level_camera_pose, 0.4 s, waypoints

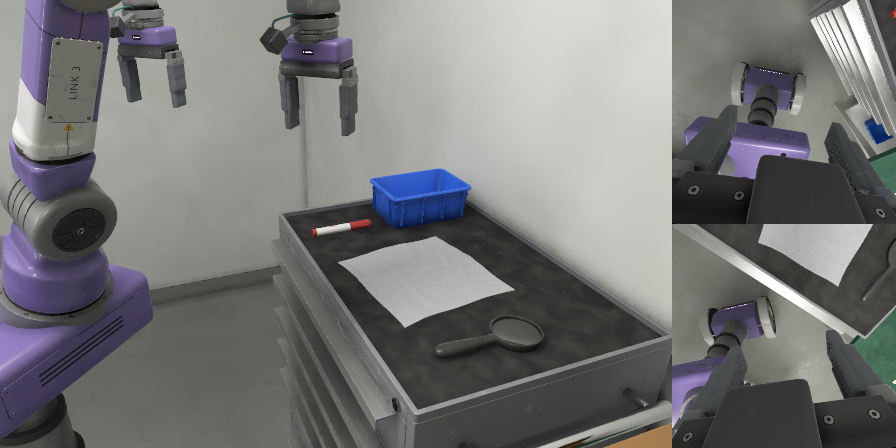R -27 225 817, 2 100 2, 89 -1 -45, 85. L -332 228 1012, 0 100 0, 91 0 -41, 94. Camera 547, 0 44 90, 100 1 0
R493556454502600502589499455085 L417557503500600500591500459094

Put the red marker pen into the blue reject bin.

R494574476516598512575496434074
